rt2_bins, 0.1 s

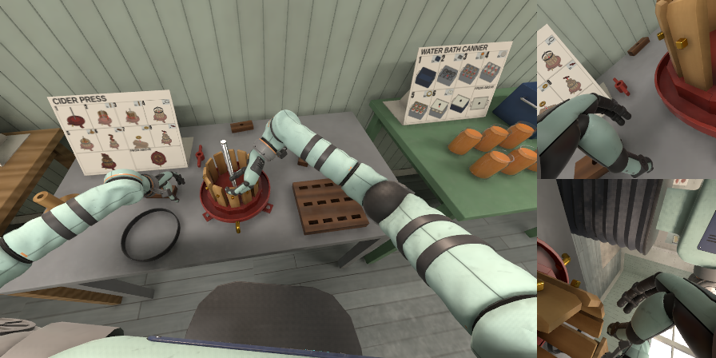R 406 132 207, -2 81 -58, -100 -4 -1, 24, tips 13 20 105, 19 56 106, 5 57 106. L 450 344 83, 3 -19 -98, -99 -14 0, 58, tips 13 -4 104, 20 -74 105, 5 -75 105. Base. Camera 114 8 643, 59 5 -81, 7 -100 0

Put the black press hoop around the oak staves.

0 128 128 132 120 129 106 167 128 128 128 128 128 128 128 128 128 128 128 128 128 128 128 73 128 128 128 128 128 128 128 128 128 128 128 128
